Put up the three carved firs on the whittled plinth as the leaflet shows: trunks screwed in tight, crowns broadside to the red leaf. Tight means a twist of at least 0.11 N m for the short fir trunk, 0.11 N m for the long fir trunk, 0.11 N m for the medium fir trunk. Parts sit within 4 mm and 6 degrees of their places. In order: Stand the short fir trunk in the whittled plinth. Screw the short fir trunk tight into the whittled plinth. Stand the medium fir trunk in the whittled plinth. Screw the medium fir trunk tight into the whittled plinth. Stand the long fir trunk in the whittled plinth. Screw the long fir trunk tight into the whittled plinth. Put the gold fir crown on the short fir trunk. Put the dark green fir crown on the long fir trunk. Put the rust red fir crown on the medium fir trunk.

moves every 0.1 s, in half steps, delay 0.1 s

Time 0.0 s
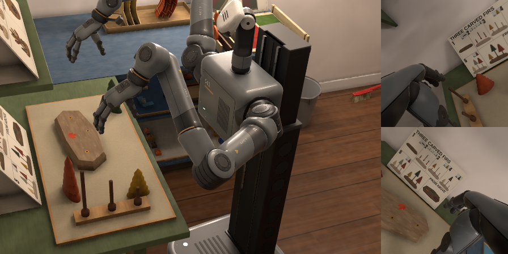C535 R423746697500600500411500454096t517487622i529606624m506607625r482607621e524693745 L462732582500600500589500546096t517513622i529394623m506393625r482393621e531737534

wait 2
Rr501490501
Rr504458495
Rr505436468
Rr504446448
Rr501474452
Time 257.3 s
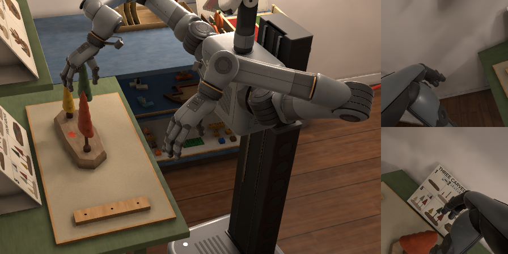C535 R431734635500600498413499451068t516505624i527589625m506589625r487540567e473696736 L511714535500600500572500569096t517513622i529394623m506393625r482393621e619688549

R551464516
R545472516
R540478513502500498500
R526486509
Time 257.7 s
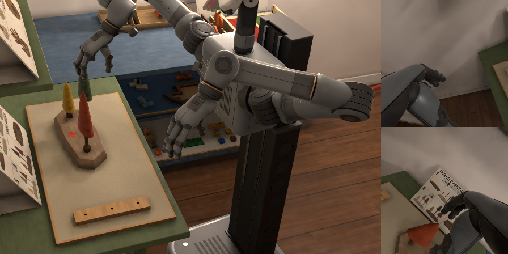C535 R441726639499600499413499451068t516505624i527589625m506589625r487540567e477694739 L511714536499600500572500569096t517513622i529394623m506393625r482393621e619688549

R512496502
hold
hold
hold
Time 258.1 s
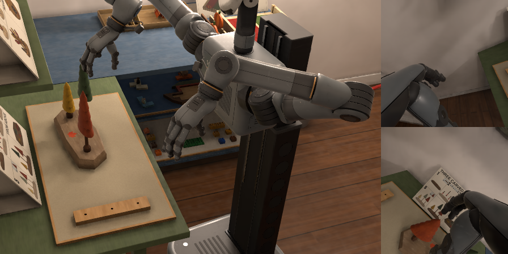C535 R444725640500600500413500451068t516505624i527589625m506589625r487540567e477694739 L511714536499600500572500569096t517513622i529394623m506393625r482393621e619688549

hold
hold
hold
hold
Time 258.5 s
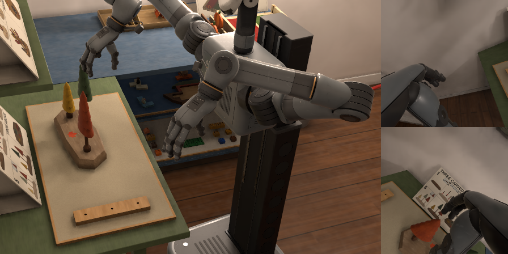C535 R444725640500600500413500451068t516505624i527589625m506589625r487540567e477694739 L511714536499600500572500569096t517513622i529394623m506393625r482393621e619688549

hold
hold
hold
hold
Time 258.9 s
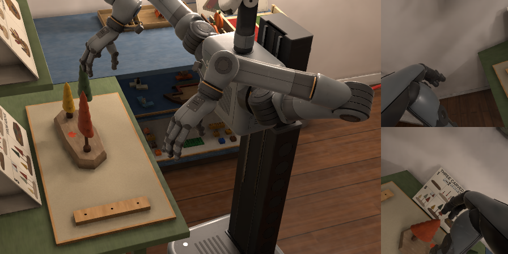C535 R444725640500600500413500451068t516505624i527589625m506589625r487540567e477694739 L511714536499600500572500569096t517513622i529394623m506393625r482393621e619688549

done
